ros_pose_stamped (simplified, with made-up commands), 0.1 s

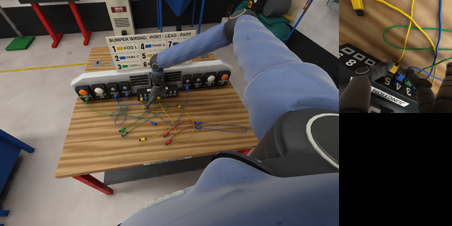R 831 -369 907, 20 -9 -98, -10 99 -11, 65, tips 0 -17 177, 15 126 155, -15 15 178. Base. Head -30 53. Camera 123 -46 1752, 52 -30 -80, -51 -86 0
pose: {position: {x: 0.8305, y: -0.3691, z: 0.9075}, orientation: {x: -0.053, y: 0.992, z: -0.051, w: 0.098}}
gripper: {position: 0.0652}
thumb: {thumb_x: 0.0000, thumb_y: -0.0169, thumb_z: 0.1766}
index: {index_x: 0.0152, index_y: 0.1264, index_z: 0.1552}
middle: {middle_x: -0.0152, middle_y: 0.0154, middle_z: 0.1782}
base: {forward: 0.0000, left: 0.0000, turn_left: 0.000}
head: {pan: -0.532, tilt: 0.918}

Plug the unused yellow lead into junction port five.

pose: {position: {x: 0.8372, y: -0.3735, z: 0.9082}, orientation: {x: -0.070, y: 0.991, z: -0.049, w: 0.099}}
gripper: {position: 0.0507}
thumb: {thumb_x: 0.0000, thumb_y: -0.0159, thumb_z: 0.1766}
middle: {middle_x: -0.0152, middle_y: 0.0144, middle_z: 0.1782}
